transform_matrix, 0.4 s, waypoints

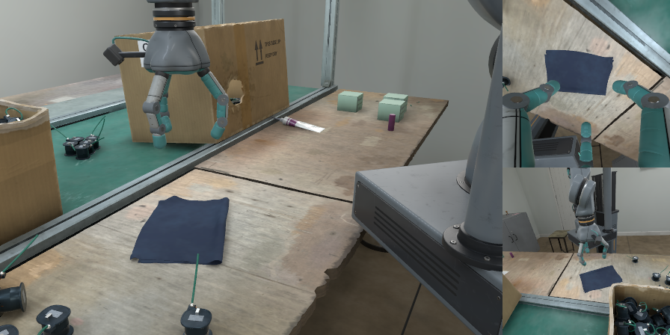R 280 440 912, -4 0 -100, 75 -66 -3, 89, tips 0 -53 147, 45 26 146, -46 26 147. Camera -405 523 1115, 90 -26 -36, -27 -96 0
matrix: 0.661 0.749 -0.040 0.280 0.750 -0.662 -0.002 0.440 -0.027 -0.029 -0.999 0.912; gripper: 0.089; thumb: 0.000 -0.053 0.147; index: 0.045 0.026 0.146; middle: -0.046 0.026 0.147

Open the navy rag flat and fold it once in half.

matrix: 0.575 0.818 0.007 0.253 0.818 -0.575 0.004 0.432 0.008 0.003 -1.000 0.944; gripper: 0.090; index: 0.046 0.026 0.146
